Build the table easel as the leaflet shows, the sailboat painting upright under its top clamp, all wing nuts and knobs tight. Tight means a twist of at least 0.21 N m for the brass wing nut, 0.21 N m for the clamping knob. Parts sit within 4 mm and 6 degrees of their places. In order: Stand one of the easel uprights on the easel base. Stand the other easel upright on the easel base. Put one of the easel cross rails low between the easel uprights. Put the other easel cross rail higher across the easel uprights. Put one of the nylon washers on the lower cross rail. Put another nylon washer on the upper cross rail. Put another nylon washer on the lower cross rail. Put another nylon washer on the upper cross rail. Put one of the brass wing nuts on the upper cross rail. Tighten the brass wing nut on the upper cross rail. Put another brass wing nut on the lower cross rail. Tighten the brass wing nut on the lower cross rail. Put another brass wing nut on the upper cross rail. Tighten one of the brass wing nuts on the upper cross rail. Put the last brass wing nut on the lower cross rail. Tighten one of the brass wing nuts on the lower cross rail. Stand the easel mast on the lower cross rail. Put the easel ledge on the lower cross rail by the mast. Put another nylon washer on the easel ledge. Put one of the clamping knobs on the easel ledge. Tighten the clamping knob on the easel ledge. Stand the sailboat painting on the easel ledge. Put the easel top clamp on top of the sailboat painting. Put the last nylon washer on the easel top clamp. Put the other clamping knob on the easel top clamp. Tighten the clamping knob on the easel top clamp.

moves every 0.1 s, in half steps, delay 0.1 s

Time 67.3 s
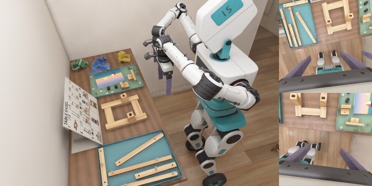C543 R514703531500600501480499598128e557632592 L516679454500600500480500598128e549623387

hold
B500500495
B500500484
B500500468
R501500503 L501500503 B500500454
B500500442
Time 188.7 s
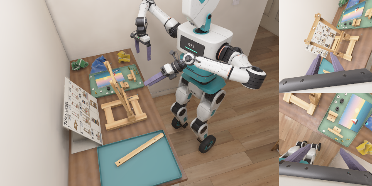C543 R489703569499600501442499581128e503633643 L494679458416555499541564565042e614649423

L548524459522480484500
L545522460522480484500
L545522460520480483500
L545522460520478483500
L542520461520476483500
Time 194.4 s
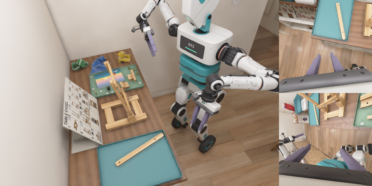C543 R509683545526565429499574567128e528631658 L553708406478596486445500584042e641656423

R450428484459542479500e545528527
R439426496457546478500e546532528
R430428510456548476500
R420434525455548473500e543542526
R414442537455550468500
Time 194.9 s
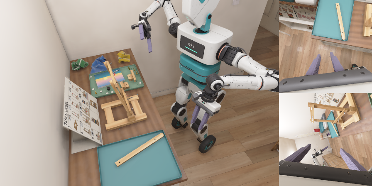C543 R494663542500527404537589526128e540639666 L553708406478596486445500584042e641656423

R408454550457552460500
R406468562455552448500
R399486570449550432500 L500500500
R394508572441548412500
R399532563435542398500
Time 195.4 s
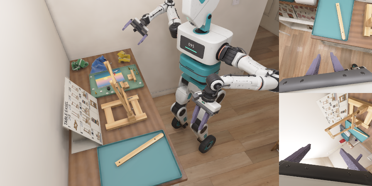C543 R469652556458496409571560464128e549654672 L553708406478596486445500584042e641656423

R416550547434534395500
R433558531437526399500e468552502
R448560519441524405500
R461562511445524409500
R470562505448524413500
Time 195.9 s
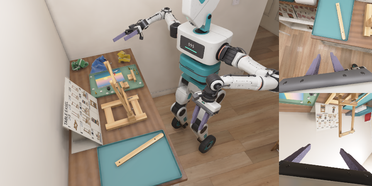C543 R447665568431505428563455437128e542670673 L553708406478596486445500584042e641657423

R479564503450524417500
R487564498452526417500e463516493
R498566495456528419500e461518489
R506564492459528421500e462516490
R513564491463530423500e462512487
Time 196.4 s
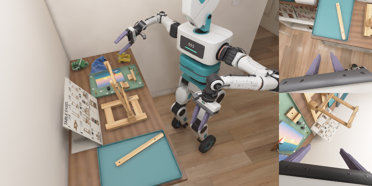C543 R442683568430532436490407464128e532675671 L553708406478596485445500584042e641656423

R520560492468532426500e462508487
R526556493473534428500e461504485
R531554496478536433500
R534548499481538436500e467498486
R538546504487538437500
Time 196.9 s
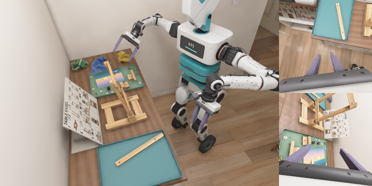C543 R448700566443560443426433503128e522677667 L552708406478596485445500584042e641656423

R540538505490538441500e466498483
R543534508494540445500
R543528513498540450500
R541524516501540453500e474492485
R540520518504538457500
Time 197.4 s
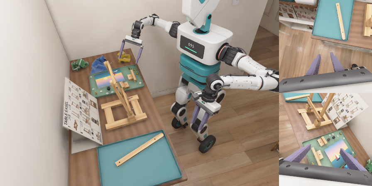C543 R459710568463582456410480539128e515675663 L553708406478596485445500584042e641656423

R541514521507538463500
R539514524510536467500
R537508525511536470500
R534504526512534472500
R530502524512532477500
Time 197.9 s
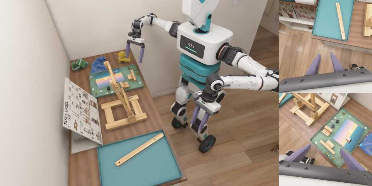C543 R470714575480594472428505569128e509672660 L553708406478596486445500584042e641656423

R528500525513530479500
R527496527513528482500
R523496525513526484500
R520496522513524488500
R519494521512522490500
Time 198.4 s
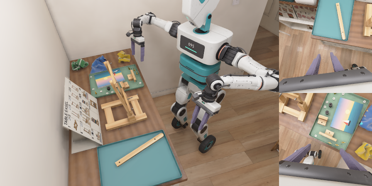C543 R478713582492599488451507587128e506669658 L553708406478596486445500584042e641656423

R517494520512518490500
R512494517509516491500
R509496513507514495500
R508496511506510496500
R507496508505506498500
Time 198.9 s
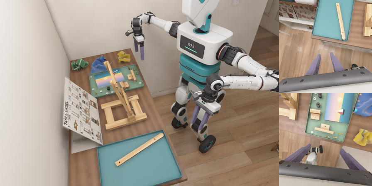C543 R482712587498600498468501595128e504667656 L553708406478596486445500584042e641656423

R504498504504504497500
R503500504
hold
R500500500
hold
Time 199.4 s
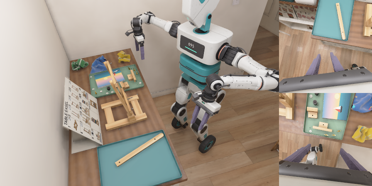C543 R483711588500600501471499596128e504667656 L553708406478596486445500584042e641656423

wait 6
R499506493500502500495
R499512484500502500482
R497522471
R493532461500500500465
R491540451
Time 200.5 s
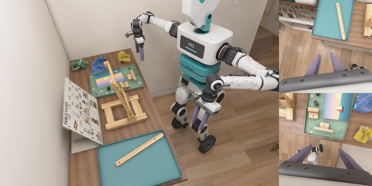C543 R482714584500600501472499596110e502665654 L553708406478596485445500584042e641656423

R490540444499500502482
R489542438
R488542436500500500482
R490544436
R491546437497500501487
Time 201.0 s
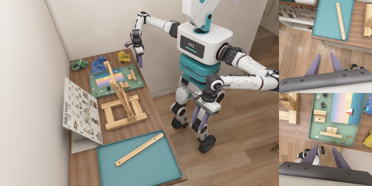C543 R480725569500600502472498596055e491660642 L553708406478596485445500584042e641656423

R494544441
R495542448497500501494e473492451
R495540462
R497538476
R498538490
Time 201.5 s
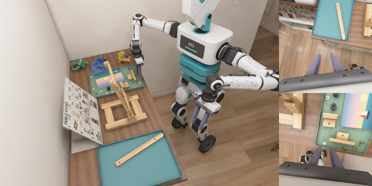C543 R478737554500600501472499596036e483659628 L553708406478596485445500584042e641656423

R498536499
R499530502
R499524502
R498518499
R500512500
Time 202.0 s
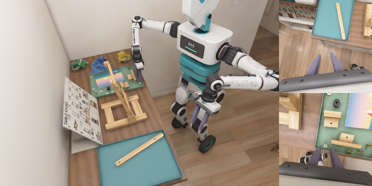C543 R478746553500600501472499596036e482662626 L553708406478596486445500584042e641656423

hold
hold
R500500500
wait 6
R500504500
R500510500
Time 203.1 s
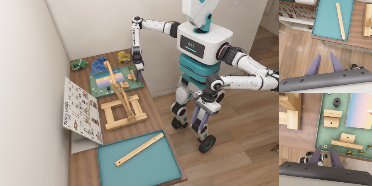C543 R478748553500600500472499596036e482662626 L553708406478596486445500584042e641656423

R501516498
R503520499
R503522499
R500522500
R500518500
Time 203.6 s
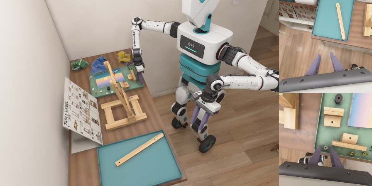C543 R478753553500600501472499596036e481664625 L553708406478596486445500584042e641656423

R502514501
R502510501
R500508500
R500506500
R500506500
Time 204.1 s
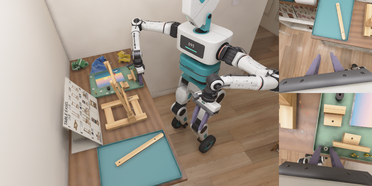C543 R479756553500600501472499596036e481665625 L553708406478596486445500584042e641656423

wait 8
R500500500500500500496
hold
hold
hold
R500500500500500500496
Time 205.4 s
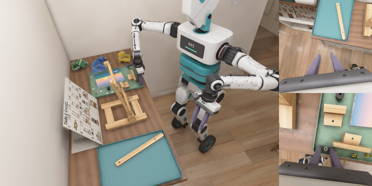C543 R479757553500600501472499596032e481666625 L553708406478596486445500584042e641656423

hold
R500500500500500500496
hold
R500500500500500500496
hold
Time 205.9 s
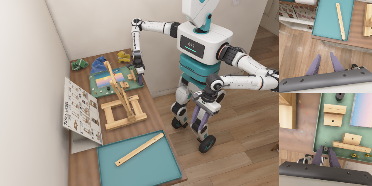C543 R479757553500600501472499596024e481666625 L553708406478596486445500584042e641656423

R500500500500500500496
hold
R500500500500500500496
hold
R500500500500500500496
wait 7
R500492500
R500482500
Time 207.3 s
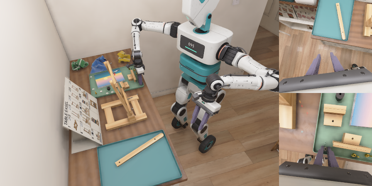C543 R479757553500600501472499596016e481666625 L553708406478596486445500584042e641656423

R499470497e502484501
R498462495500498504500
R497460487499498511500
R494464481496500516500
R493470474494500521500
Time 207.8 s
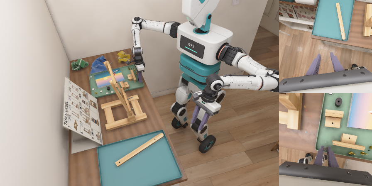C543 R478749552496600500471499596016e481662625 L553708406478596486445500584042e641656423

R492474467493500528500
R492474462491500531500
R492474462490500533500
R489474463491500531500e491484464
R488476462491500531500
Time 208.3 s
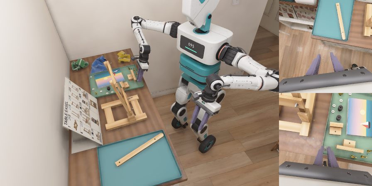C543 R476741543470595492472499596016e480659620 L553708406478596485445500584042e641656423

R486478461491500531500
R486482461491500531500
R483486462491500531500
R480488463491500531500
R479486462493500532500
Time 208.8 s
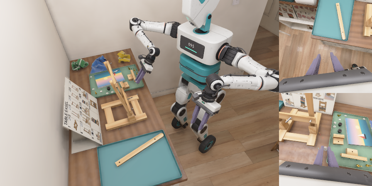C543 R472736532444581484472499596016e477658607 L553708406478596485445500584042e641656423

R480484461493500532500e495502435
R482484460491500531500
R481484461491500531500
R480486461491500531500
R480488461491498531500
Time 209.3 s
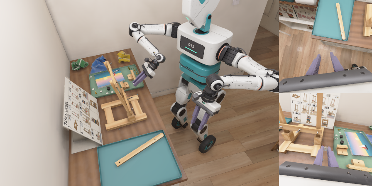C543 R467731522423560479473499596016e476660591 L553708406478596485445500584042e641657423

R482486460490500533500
R484484461491500531500e510516436
R487486464492500529500 Le500496500
R487486469494498526500
R491490478495500520500
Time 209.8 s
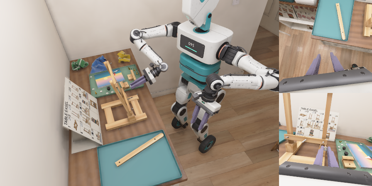C543 R462727511409533474473500596016e479665574 L553708406478596485445500584042e641656423

R494490486495500513500
R499496493
hold
R500500500
hold
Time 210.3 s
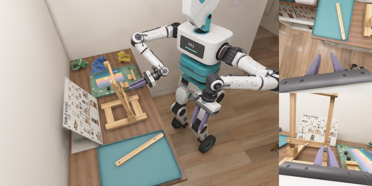C543 R461726507406522473472500596016e480668570 L553708406478596485445500584042e641656423

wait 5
R496502500
R492502498e502494496
R490504497
R488504496
R484506496
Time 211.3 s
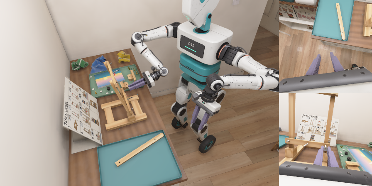C543 R459726507406522473472500596016e480667570 L553708406478596486445500584042e641656423

R482506495
R482506495
R487504495
R490502497
R494502499
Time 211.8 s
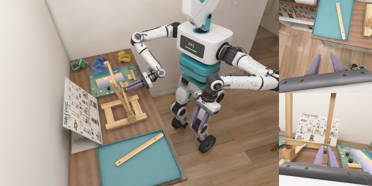C543 R455728505406522473472500596016e480668571 L553708406478596486445500584042e641656423

hold
hold
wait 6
R498500499
hold
R498498499
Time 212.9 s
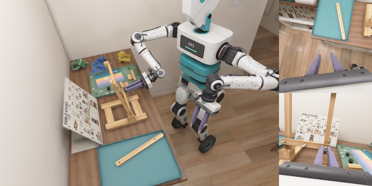C543 R454728505406522473472500596016e480668571 L553708406478596486445500584042e641656423

R497498501
hold
R497500501
hold
hold
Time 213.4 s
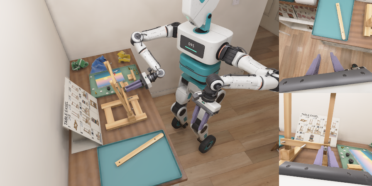C543 R454728505406522473472500596016e479667572 L553708406478596486445500584042e641656423

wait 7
R501500498
R499502497
R496502498
R495502497
R495500497
R496500498
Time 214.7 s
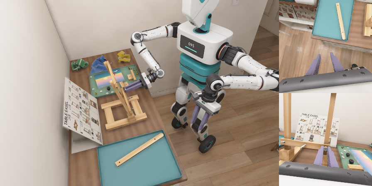C543 R453728505406522473472500596016e479668572 L553708406478596486445500584042e641656423

R496500500
R496502500
hold
hold
hold
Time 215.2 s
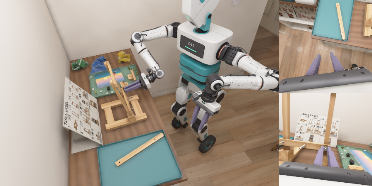C543 R452728505406522473472500596016e479668572 L553708406478596486445500584042e641656423

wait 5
R498500499
hold
R496500498
R494500499
R492502498
R494502499
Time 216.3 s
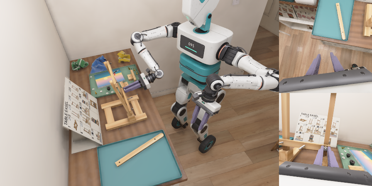C543 R451728504406522473472500596016e479668572 L553708406478596486445500584042e641656423

Re503496495
R497500501
hold
hold
hold
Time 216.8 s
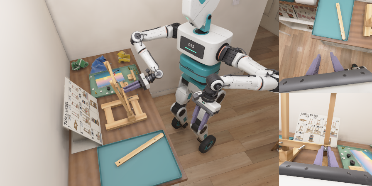C543 R451729504406523473472500596016e479667572 L553708406478596486445500584042e641657423

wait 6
R496500498502500501514
R496500498502500501510
hold
hold
hold
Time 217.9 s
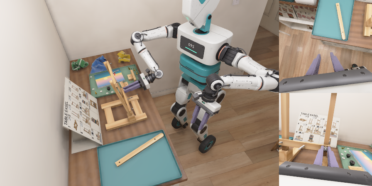C543 R450729504406522473472499596024e479667572 L553708406478596485445500584042e641657423

R498502499
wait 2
R504500502
R512498504
R524492505
R533490510
